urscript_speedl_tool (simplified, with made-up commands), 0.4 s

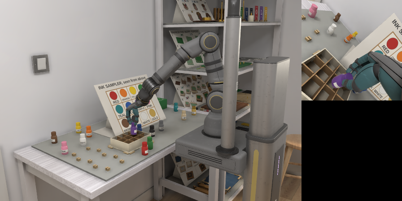R -95 443 1300, 0 100 0, -78 0 63, 16, tips 13 24 104, 18 52 105, 3 53 106. Base. Camera 559, -1 25 97, 100 2 0

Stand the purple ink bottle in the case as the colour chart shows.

speedl(in_tool([-0.002, 0.006, 0.050, 0.00, 0.00, 0.00]), a=5)
rq_move(252)
set_thumb([0.000, 0.000, 0.000])
set_index([0.000, 0.000, 0.000])
set_middle([0.000, 0.000, 0.000])
set_base([0.000, 0.000, 0.000])
